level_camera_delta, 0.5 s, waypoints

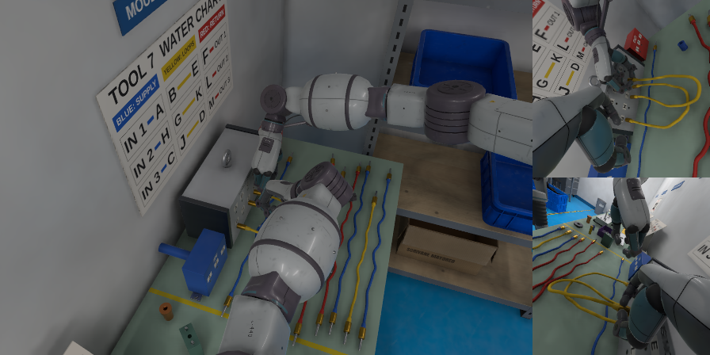R 2 865 774, 0 100 -4, -42 -4 -91, 1, tips 24 41 133, 27 70 135, 9 56 78. L 5 815 605, -36 91 -19, 47 0 -88, 12, tips 24 -35 133, 26 -82 136, 9 -55 93. Base. Camera 961, 0 73 68, 100 0 0

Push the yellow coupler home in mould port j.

R491501502500500500499t502513495i503485490m500500500 L500500500500500500501t500500500i500500500m500500500 B500500500
